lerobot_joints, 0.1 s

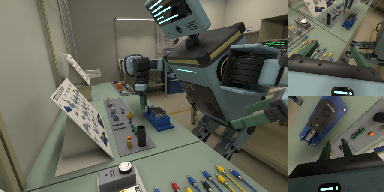R joints 122 19 -84 114 -88 96 -53, 406 -27 105, 0 0 -100, 54 84 0, 34. L joints 135 127 -89 128 140 -78 -64, 274 406 195, 34 -75 -58, -91 -41 0, 110. Torso joints 333. Base. Camera 631 651 368, -31 -91 -28, -94 34 -6
{"right_j1.pos": 121.8, "right_j2.pos": 19.5, "right_j3.pos": -83.9, "right_j4.pos": 113.9, "right_j5.pos": -87.8, "right_j6.pos": 95.6, "right_j7.pos": -53.0, "right_grip.pos": 31, "left_j1.pos": 134.6, "left_j2.pos": 126.9, "left_j3.pos": -88.9, "left_j4.pos": 127.9, "left_j5.pos": 140.0, "left_j6.pos": -78.0, "left_j7.pos": -64.3, "left_grip.pos": 100, "t1.pos": 332.6, "forward.pos": 0.0, "left.pos": 0.0, "turn_left.pos": 0.0}

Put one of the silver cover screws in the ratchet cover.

{"right_j1.pos": 121.5, "right_j2.pos": 19.2, "right_j3.pos": -83.7, "right_j4.pos": 111.7, "right_j5.pos": -88.2, "right_j6.pos": 95.6, "right_j7.pos": -63.0, "right_grip.pos": 29, "left_j1.pos": 134.6, "left_j2.pos": 126.9, "left_j3.pos": -88.9, "left_j4.pos": 127.9, "left_j5.pos": 140.0, "left_j6.pos": -78.0, "left_j7.pos": -64.3, "left_grip.pos": 100, "t1.pos": 332.6, "forward.pos": 0.0, "left.pos": 0.0, "turn_left.pos": 0.0}
